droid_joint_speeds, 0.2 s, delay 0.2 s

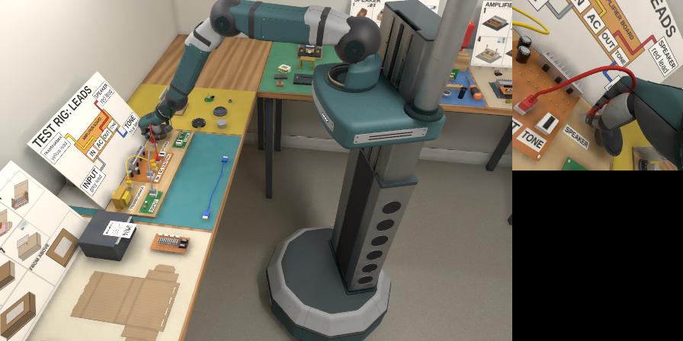R joints 26 80 71 -13 -10, 675 -292 851, 5 -14 -99, 95 -31 9, 3, tips 17 33 124, 16 57 125, 7 45 63. Torso joints 830. Base. Camera 426 835 1711, -9 -72 -69, -99 14 -2

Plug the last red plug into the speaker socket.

[-0.01, 0.02, -0.05, 0.04, -0.01, 1.00, 0.000, 0.000, 0.000, 0.000, 0.000, 0.000, 0.000, 0.000, 0.000, 0.000, 0.000, 0.000, 0.00]
